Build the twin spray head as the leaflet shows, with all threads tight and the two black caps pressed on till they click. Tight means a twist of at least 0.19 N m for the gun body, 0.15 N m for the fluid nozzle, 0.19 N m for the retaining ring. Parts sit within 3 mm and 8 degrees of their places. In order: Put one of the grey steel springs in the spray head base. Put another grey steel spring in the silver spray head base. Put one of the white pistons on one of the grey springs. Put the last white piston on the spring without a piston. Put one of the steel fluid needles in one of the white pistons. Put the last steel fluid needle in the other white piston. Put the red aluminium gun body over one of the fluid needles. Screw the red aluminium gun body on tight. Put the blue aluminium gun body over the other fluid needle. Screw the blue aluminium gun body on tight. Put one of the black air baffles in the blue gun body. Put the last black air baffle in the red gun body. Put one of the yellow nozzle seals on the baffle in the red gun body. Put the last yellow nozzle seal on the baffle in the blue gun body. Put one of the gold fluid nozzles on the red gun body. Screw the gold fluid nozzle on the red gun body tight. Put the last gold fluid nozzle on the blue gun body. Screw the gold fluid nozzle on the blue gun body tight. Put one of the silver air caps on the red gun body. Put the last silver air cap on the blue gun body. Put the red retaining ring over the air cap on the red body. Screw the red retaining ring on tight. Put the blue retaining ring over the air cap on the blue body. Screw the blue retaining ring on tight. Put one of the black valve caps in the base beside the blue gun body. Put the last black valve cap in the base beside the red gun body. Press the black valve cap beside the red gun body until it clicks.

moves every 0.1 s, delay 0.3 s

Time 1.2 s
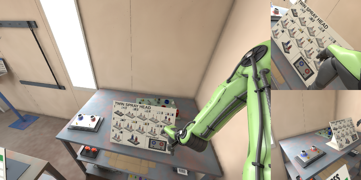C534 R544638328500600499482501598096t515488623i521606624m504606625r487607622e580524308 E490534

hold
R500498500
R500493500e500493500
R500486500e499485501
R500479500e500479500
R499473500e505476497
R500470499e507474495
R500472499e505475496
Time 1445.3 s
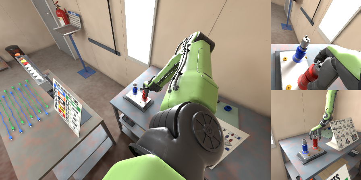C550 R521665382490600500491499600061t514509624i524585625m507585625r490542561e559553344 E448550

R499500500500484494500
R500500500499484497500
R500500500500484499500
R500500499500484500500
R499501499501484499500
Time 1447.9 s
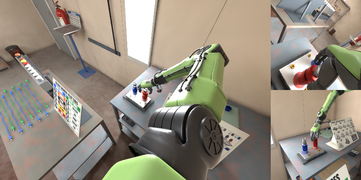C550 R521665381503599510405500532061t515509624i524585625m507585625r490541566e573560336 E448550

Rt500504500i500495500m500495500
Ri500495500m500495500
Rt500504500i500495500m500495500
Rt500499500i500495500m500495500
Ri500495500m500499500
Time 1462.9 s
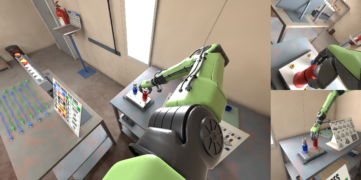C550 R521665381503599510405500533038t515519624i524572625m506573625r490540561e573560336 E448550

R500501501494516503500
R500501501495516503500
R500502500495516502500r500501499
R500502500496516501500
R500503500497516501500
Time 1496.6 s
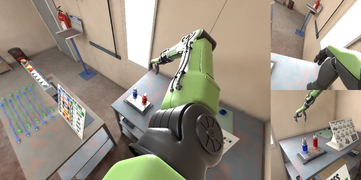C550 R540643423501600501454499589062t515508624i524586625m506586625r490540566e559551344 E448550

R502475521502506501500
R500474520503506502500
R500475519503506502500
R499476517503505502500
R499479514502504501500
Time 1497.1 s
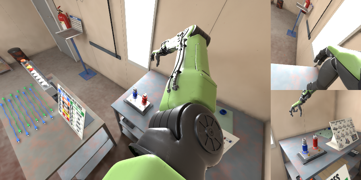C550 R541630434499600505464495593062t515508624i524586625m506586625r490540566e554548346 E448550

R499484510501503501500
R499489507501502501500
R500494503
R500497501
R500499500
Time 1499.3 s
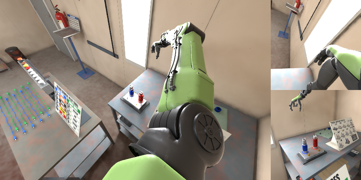C551 R541619442497600509472491595062t515508624i524586625m506586625r490540566e548546348 E448550

B439501492
B446500494
B456500497
B468500497
B482500497
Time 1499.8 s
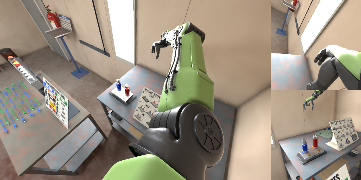C550 R540619443496600509472490595062t515508624i524586625m506586625r490540566e546546349 E448550

B494500496
B500500486
B501500471
R502500500 B500500455
R506499498 B500500442
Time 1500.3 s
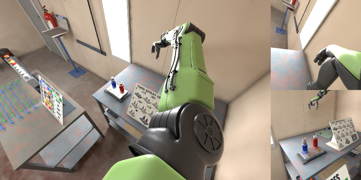C550 R540619443496599509472490595062t515508624i524586625m506586625r490540566e549546348 E448550

R506499498 B500500433
R503499499 B500500427
B500500424
B500500426
R500500499 B500500431
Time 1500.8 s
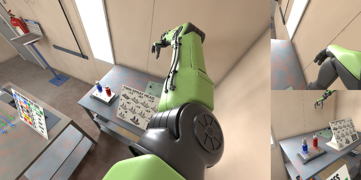C550 R541619443496600509472490595062t515508624i524586625m506586625r490540566e545546348 E448550

B500500438
B500500449
R497499500 B500500462
B500500477
hold
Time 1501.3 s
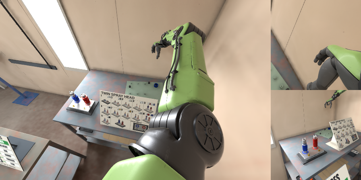C550 R541619442496600509472490595062t515508624i524586625m506586625r490540566e547546348 E448550

R496500500
hold
R499500500
hold
hold
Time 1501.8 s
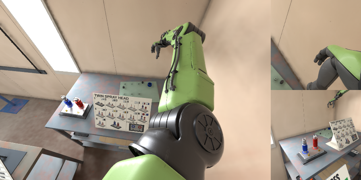C550 R541619442496600509472490595062t515508624i524586625m506586625r490540566e550546347 E448550

hold
hold
R499499500
R498499500
R498499501
hold
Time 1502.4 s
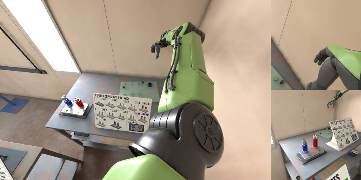C550 R541619442496600509472490595062t515508624i524586625m506586625r490540566e549546347 E448550

R499499501
R499499500
R499499500500500500500
hold
hold
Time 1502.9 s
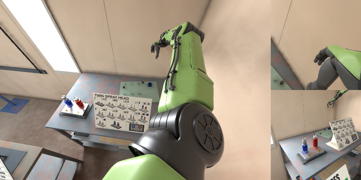C550 R540619443497600509472490596062t515508624i524586625m506586625r490540566e549546348 E448550

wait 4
R501501500
R501503500e500504500
R500507500e500508500
R500511500e500512500
R499515500e500515500
R500520500e500519500
R500523500e500523500
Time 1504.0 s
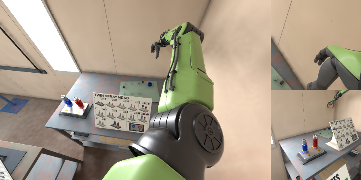C550 R540618443497600509472490596062t515508624i524586625m506586625r490540566e549546348 E448550

R500526500e500524500
R500529500e500524500
R500528500e500524500
R500525501e500523500
R500523501e499523500
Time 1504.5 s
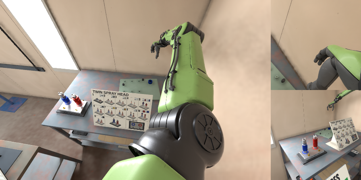C550 R540619443497600509472490596062t515508624i524586625m506586625r490540566e549546348 E448550

R499524501e499523500
R499524501e500523500
R500524501e500523500
R500524501e500523500
R500524501e500523500
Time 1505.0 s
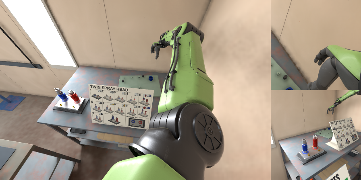C550 R540620443497600510473490596062t515508624i524586625m506586625r490540566e549546348 E448550

R500525501e500523500
R500524501e500523500
R500523501e500523500
R500523501e500523500
R500523501e500523500
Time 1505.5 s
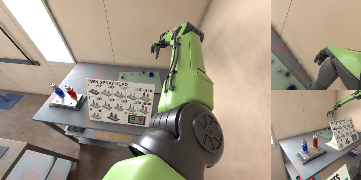C550 R540620443497599510473490596062t515508624i524586625m506586625r490540566e548546348 E448550

R500525501e500523500
R500525501e500523500
R500524501e500523500
R500524501e500523500
R500523501e500523500
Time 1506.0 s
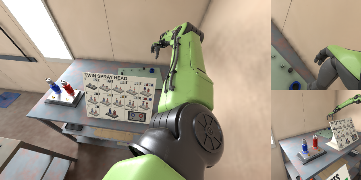C550 R540620443497600510472490596062t515508624i524586625m506586625r490540566e548548348 E448550

R500525501e500523500
R500524501e500523500
R500524501e500523500
R500523501e500523500
R500523501e500523500
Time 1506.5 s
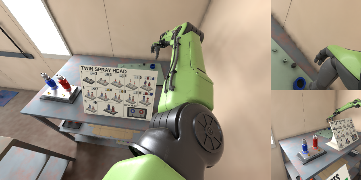C550 R540620443497599510473490596062t515508624i524586625m506586625r490540566e548546348 E448550

R500522501e500523500
R500519501e500522500
R500515500e500518500
R500510500e500512500
R500506499e500506500
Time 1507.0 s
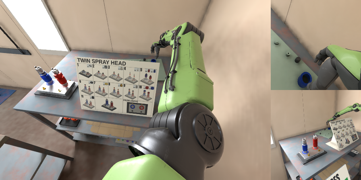C550 R540619443497600509472490596062t515508624i524586625m506586625r490540566e549548348 E448550

hold
hold
hold
R499500500
R498500500
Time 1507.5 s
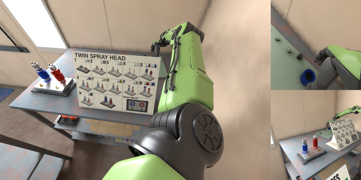C550 R540618443497600509472490596062t515508624i524586625m506586625r490540566e549546348 E448550

hold
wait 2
R500503500
R500509500e500509500
R500517500e500517500
R500521500e500521500
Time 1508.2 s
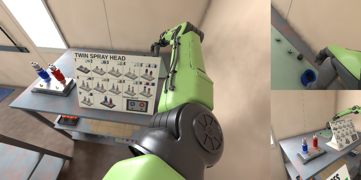C550 R540618443497600509472490596062t515508624i524586625m506586625r490540566e548546348 E448550

R500520500e500520500
R500512500e500513500
hold
hold
hold
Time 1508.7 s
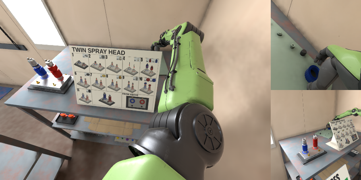C550 R540619443497600509472490596062t515508624i524586625m506586625r490540566e548546348 E448550

hold
hold
Rt500506500i500494500m500495500
hold
Rt500506500i500495500m500495500
Rt500504500i500495500m500495500
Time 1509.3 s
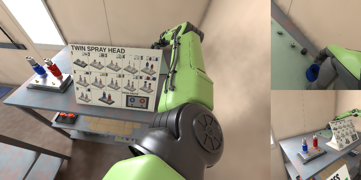C550 R540618443497600509472490595062t515508624i524586625m506586625r490540566e548546348 E448550

Rt500504500i500495500m500495500
Rt500504500i500495500m500495500
Rt500504500i500495500m500495500
Ri500496500m500495500
Rt500499500i500496500m500498500
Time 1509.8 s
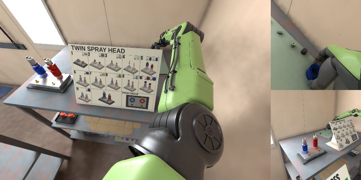C550 R540618443496600509472490596046t515516624i524577625m506577625r490540566e548546348 E448550

Rt500503500i500499500
Rt501508499i499498500m500498499r500501498
Rt501512498i499498499m500496498r500500497
Ri499497499r500500497
Ri500495499m500494499r500500497
Rt500509499i500494499r500500497
